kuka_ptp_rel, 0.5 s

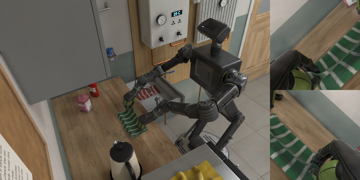R joints 35 36 -34 104 28 -61 25, 585 -182 951, 29 8 -95, 93 24 30, 0, tips 16 44 122, 21 58 126, 4 57 125, -13 52 122, -27 54 110. L joints 93 22 -115 96 28 -53 95, 587 21 948, 28 -6 -96, -93 22 -29, 0, tips 17 -45 122, 22 -58 126, 4 -54 124, -13 -50 122, -28 -53 109. Torso joints 463. Base. Camera 939 875 2002, -28 -73 -62, -90 43 -9

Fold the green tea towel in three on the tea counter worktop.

R: PTP_REL {A1 1.55, A2 0.06, A3 -0.80, A4 -0.39, A5 2.40, A6 -3.60, A7 -0.89}
L: PTP_REL {A1 0.95, A2 -0.54, A3 -0.26, A4 -0.87, A5 5.30, A6 1.26, A7 -3.08}
